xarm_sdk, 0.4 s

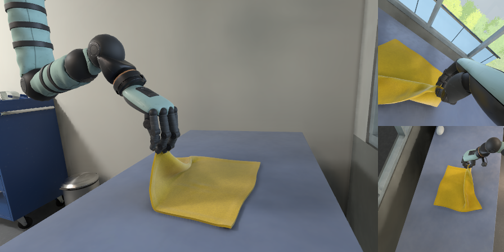R 416 -49 865, 0 0 -100, 100 -9 0, 2, tips 15 40 123, 21 57 125, 5 58 125, -11 53 122, -30 54 110. Base. Camera 642 -439 993, -37 91 -19, 93 37 -7
arm.set_servo_cartesian([415.9, -48.8, 865.3, 179.9, 0.0, 84.8])
arm.set_gripper_position(20)
arm.move_thumb(14.9, 40.1, 122.5)
arm.move_index(21.3, 57.0, 125.0)
arm.move_middle(5.0, 57.7, 124.6)
arm.move_ring(-11.2, 52.5, 121.7)
arm.move_little(-29.6, 54.3, 109.5)
base.move(0.0, 0.0, 0.0)

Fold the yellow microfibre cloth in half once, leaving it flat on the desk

arm.set_servo_cartesian([479.2, -73.0, 842.1, 179.9, -0.1, 79.2])
arm.set_gripper_position(0)
arm.move_thumb(16.4, 48.2, 119.3)
arm.move_index(20.4, 51.2, 122.8)
arm.move_middle(5.0, 55.1, 123.4)
arm.move_ring(-11.4, 52.9, 121.8)
arm.move_little(-30.0, 54.6, 109.5)
